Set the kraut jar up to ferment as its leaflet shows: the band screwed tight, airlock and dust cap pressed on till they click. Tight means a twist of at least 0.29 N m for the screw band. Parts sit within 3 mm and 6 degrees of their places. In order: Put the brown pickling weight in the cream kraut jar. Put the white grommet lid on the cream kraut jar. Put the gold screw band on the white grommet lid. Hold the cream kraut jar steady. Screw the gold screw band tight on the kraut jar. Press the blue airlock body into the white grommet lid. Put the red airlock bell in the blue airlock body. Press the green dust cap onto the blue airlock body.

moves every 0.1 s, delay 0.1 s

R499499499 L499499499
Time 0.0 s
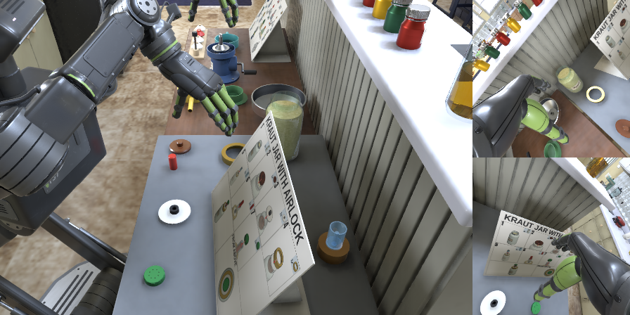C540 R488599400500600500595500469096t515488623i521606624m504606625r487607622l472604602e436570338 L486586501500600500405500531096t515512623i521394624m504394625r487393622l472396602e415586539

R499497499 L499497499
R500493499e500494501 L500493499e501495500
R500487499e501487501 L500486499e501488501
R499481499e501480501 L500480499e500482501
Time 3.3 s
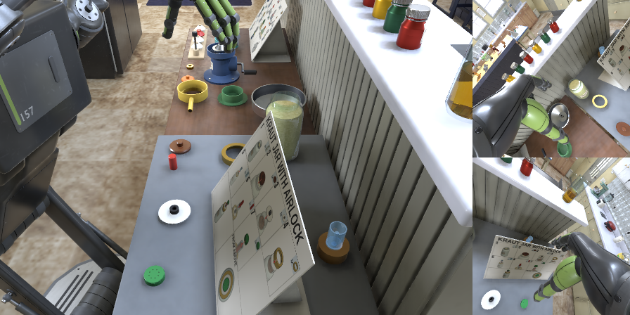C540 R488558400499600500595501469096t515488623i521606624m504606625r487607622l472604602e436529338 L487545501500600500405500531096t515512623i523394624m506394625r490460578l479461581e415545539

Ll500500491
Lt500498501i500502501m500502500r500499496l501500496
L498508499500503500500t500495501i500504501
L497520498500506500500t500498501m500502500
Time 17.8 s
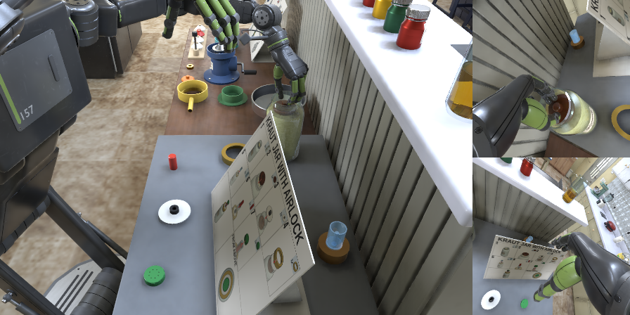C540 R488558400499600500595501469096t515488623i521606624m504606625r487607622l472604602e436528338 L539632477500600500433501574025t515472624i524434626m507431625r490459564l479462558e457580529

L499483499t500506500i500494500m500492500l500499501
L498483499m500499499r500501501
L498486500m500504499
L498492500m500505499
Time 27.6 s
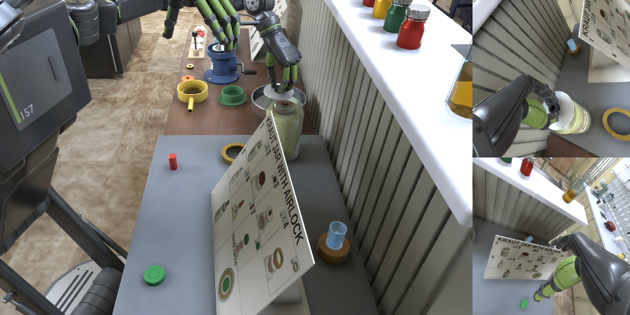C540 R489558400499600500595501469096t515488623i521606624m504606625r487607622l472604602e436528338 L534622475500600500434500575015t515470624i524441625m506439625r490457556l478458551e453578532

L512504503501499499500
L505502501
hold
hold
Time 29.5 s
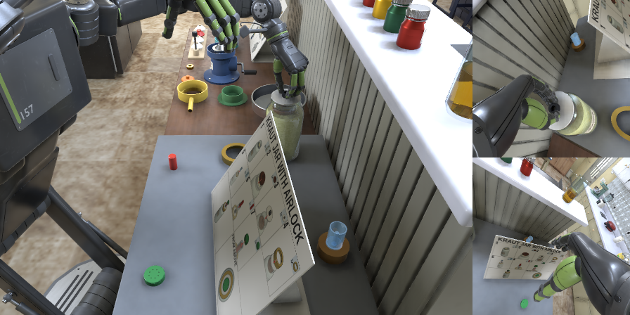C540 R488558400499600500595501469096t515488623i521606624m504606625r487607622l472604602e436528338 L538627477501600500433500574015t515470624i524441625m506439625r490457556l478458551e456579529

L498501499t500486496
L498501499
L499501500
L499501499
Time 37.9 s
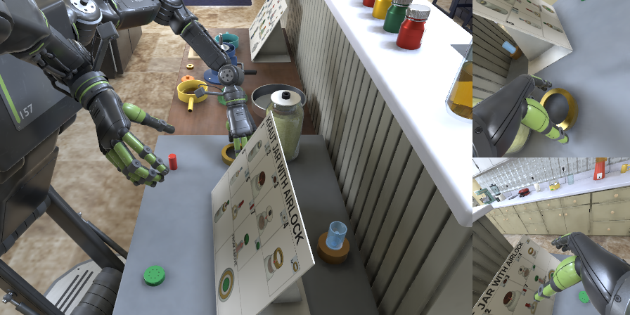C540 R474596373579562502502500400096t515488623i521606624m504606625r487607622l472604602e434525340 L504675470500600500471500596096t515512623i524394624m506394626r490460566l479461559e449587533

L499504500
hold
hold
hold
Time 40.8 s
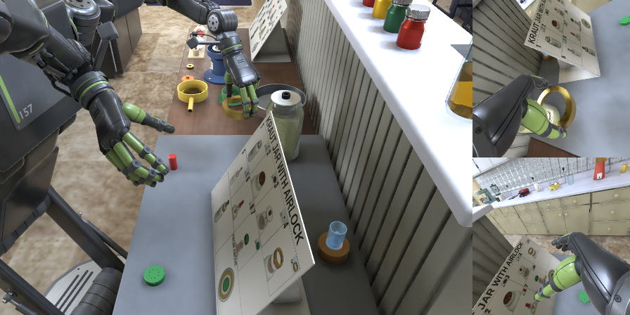C540 R473596373579561502502500400096t515488623i521606624m504606625r487607622l472604602e434525340 L506633470500600500443500582087t515503624i524401625m506401625r490458556l478458551e438574540

L511478503499484500500
L514480503500483500500
L516482503500483500500
L518484503500483500500
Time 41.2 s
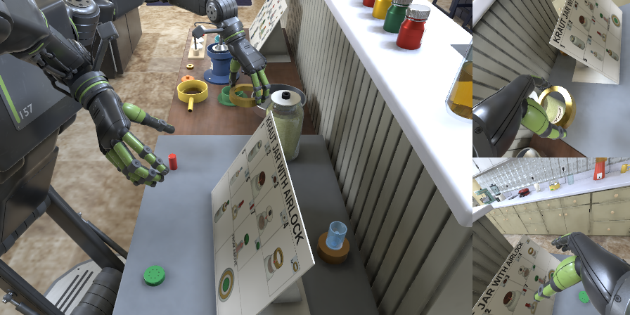C540 R473596373579561502502500400096t515488623i521606624m504606625r487607622l472604602e434525340 L511624472500600500425500566087t515503624i524401625m506401625r490458556l478458551e438574540

L518487503500483500500
L518488502501483499500
L517491503501484499500
L516495503500484500500
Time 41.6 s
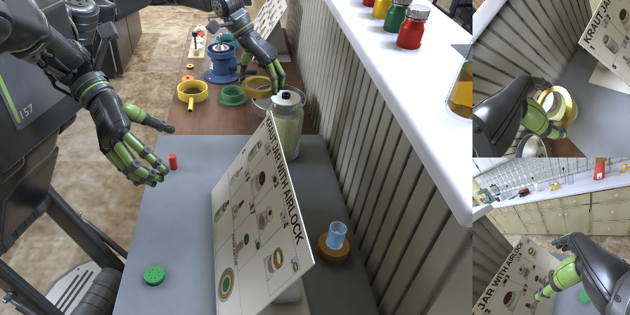C540 R474596373579562502502500400096t515488623i521606624m504606625r487607622l472604602e434525340 L520619473500600500411500546087t515503624i524401625m506401625r490458556l478458551e443575538

Re500501501 L515497503500483500500e513501493
L515497502500483500500
L516497501500483499500t502477502i498514502r500499500
L515498501501484500500
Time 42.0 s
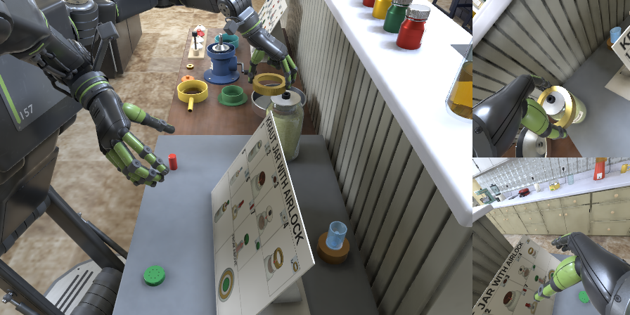C540 R474596373579561502502500400096t515488623i521606624m504606625r487607622l472604602e434525340 L527618474500600499402500522087t515503624i524401625m506401625r490458556l478458551e448576535

L515498502501484500500
L515498502500483499500
L514499501500484499500
L513499501501487500500
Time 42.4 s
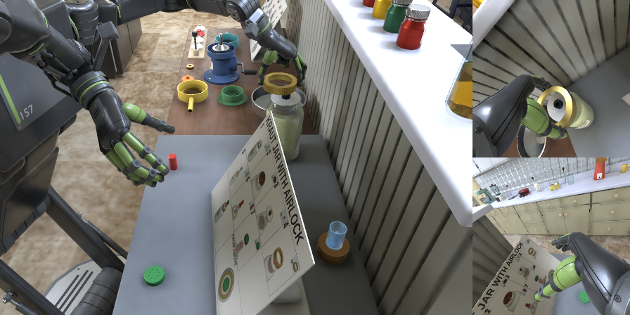C540 R474596373579561502502500400096t515488623i521606624m504606625r487607622l472604602e434525340 L534618476500600499400500497087t516504625i523402626m506402625r490457556l478458551e455578531

L510498501501490500500t500476501i499512502m501511500
L507498501500492500500
L504498500
L501498499500498500500
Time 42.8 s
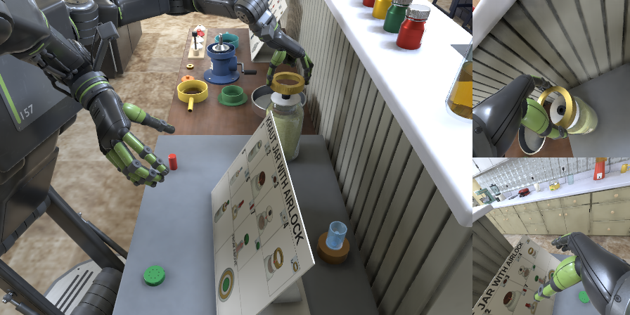C540 R474596373579562502502500400096t515488623i521606624m504606625r487607622l472604602e434525340 L539618476500600499401500483087t516504624i524401626m507402625r490457556l478458551e460579527

hold
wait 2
L499498498 B500500501
L499498497500501499500 B500500502
L499498495 B501500504
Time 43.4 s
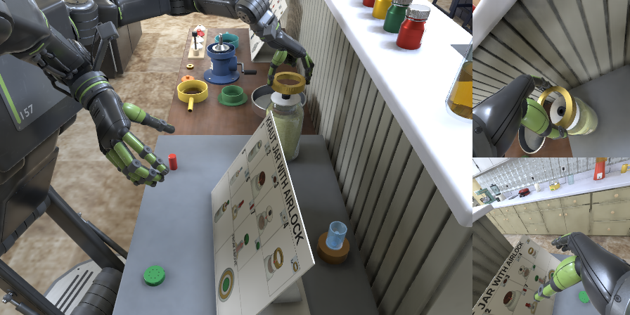C540 R474596374579561502502500400096t515488623i521606624m504606625r487607622l472604602e434525340 L539618476500600500402500482087t516504624i524401626m507402625r490457556l478458551e461579526

L499499494500501500500t499476501i498513501 B501500506
L501499492500502500500 B502500507
L501499490500502500500 B502500508
L501498489500502500500 B502500510
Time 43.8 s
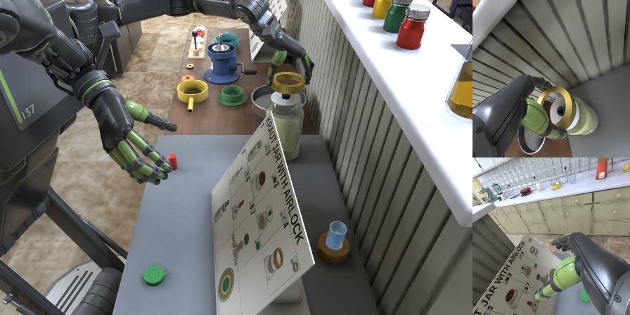C540 R475596375579561503504500400096t515488623i521606624m504606625r487607622l472604602e436525340 L539618476500600499402500483087t515504624i523402625m507402625r490457556l478458551e460580526

L501498487500502500500 B502500512
L501498486500503500500 B503500513
L502498485500503500500 B503500514
L502498483500503500500 B503500516
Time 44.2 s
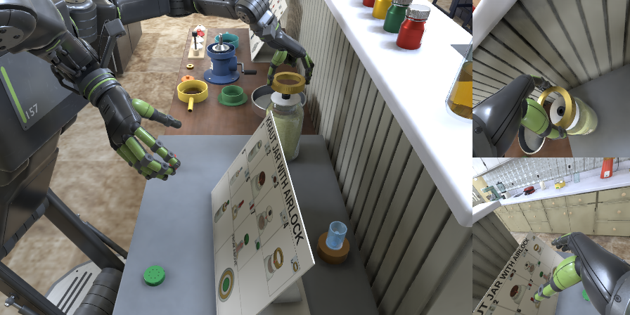C540 R477596378579561506508500400096t515488623i521606624m504606625r487607622l472604602e439525342 L539618476500600499402499483087t515504624i523402625m507402625r490457556l478458551e461580526

L502498482501503499500e509498492 B503500517
L502499481500504499500 B504500518
L502499479500504500500 B504500519
L503499478500504500500 B504500520
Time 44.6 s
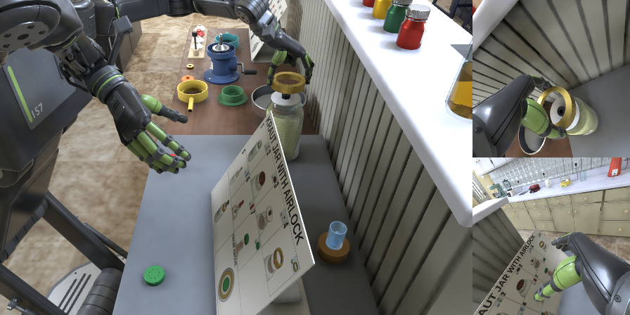C540 R481596382578561510513500401096t515488623i521606624m504606625r487607622l472604602e444525344 L539618476500600500402500483087t515504624i523402625m507402625r490457556l478458551e460580526

L503498478500504500500 B504500521
L503498477500504500500 B505500522
L503499475500505500500 B505500523
L503499475500505500500 B505500523
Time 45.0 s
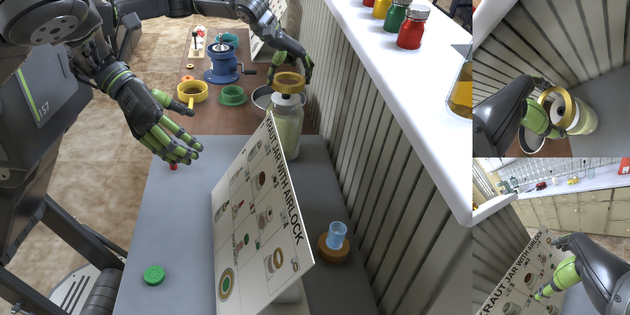C540 R484596388577561515519500402096t515488623i521606624m504606625r487607622l472604602e451525348 L539618476500600500402500482087t515504624i523402625m507402625r490457556l478458551e460581525

L503499475500505500500 B505500524
L503498475500505499500 B505501524
L504498474500505499500 B505501524
L504499474500505500500 B505500525
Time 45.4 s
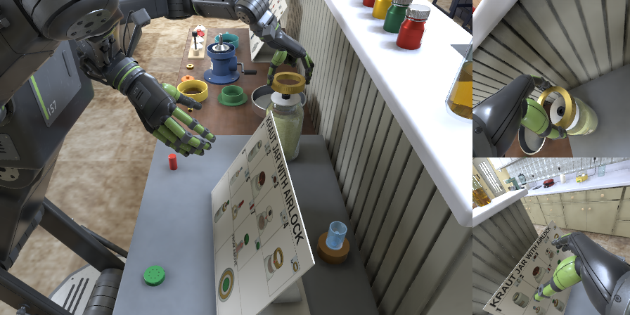C540 R488596395576562521526500403096t515488623i521606624m504606625r487607622l472604602e457525352 L539618476500600500401500483087t515504624i523402625m507402625r490457556l478458551e460582525

L504499473500505500500e514498485 B505500525
L503498472500505500500 B505500525
L504498473500505500500 B505500525
L504499474500505500500t501477501i499513502 B505500525
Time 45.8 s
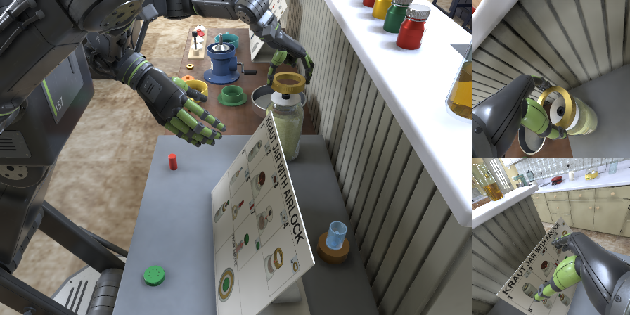C540 R492596402574561526533500406096t515488623i521606624m504606625r487607622l472604602e464524358 L539618476500600500401500483087t515504624i523402625m507402625r490457556l478458551e460582524

L503498475500504499500 B505500525
L503498475500504499500 B505500524
L503498475500505500500 B505500523
L504498475500505500500 B505500522
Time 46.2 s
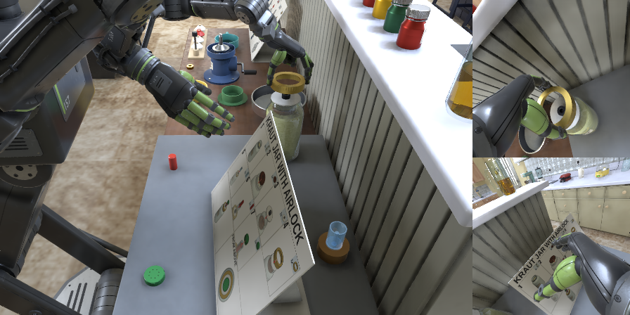C540 R495596410572562532540500408096t515488623i521606624m504606625r487607622l472604602e471524364 L539618476500600500402500482087t515504624i524402625m507402625r490457556l478458551e459582524

L504499476500504500500 B505500522
L503499477500504500500 B505500522
L502499478500504500500e510497489 B504500521
L503498479500504499500 B504500520
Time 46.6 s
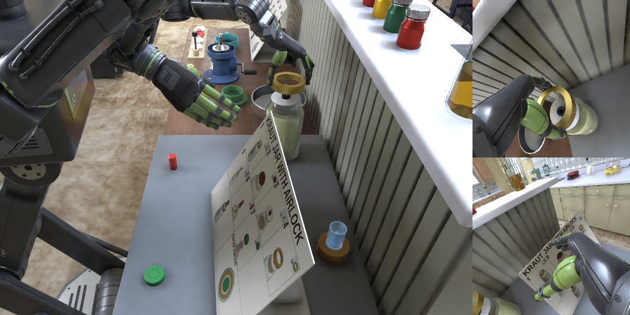C540 R497596416570562536546500411096t515488623i521606624m504606625r487607622l472604602e476524369 L539618476500600500402500482087t515504624i524402625m507402625r490457556l478458551e458583523

L502498480500504499500 B504500518
L502498481500504500500 B504500517
L503499482500503500500t502476502i498513502 B503500516
L503499484500503500500 B503500515
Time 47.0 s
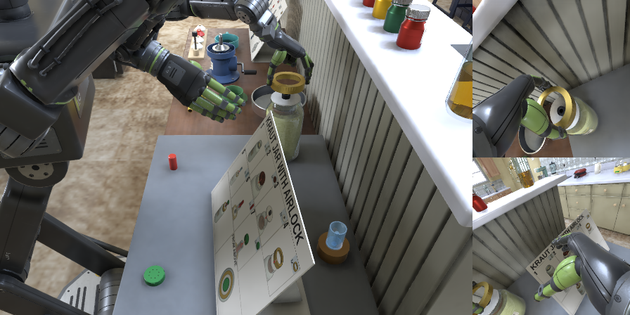C540 R498596422568561540551500414096t515488623i521606624m504606625r487607622l472604602e480525373 L539618476500600500402500483087t515504624i524402625m507402625r490457556l478458551e458582522

L502498486500503500500 B503500514
L501498487 B502500512
L501499488500502500500 B502500510
L500499489 B502500509
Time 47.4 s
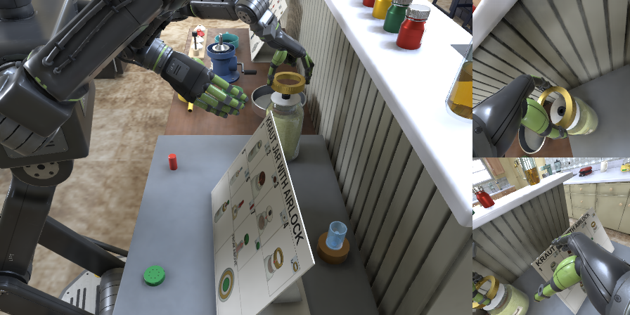C540 R499596426566562543554500416096t515488623i521606624m504606625r487607622l472604602e483525377 L539618476500600500402500482087t516504625i524402626m507402625r490457556l478458551e457582522

L500499491500502500500 B502500508
L501499493 B501500506
L500498495 B501500505
L499498496
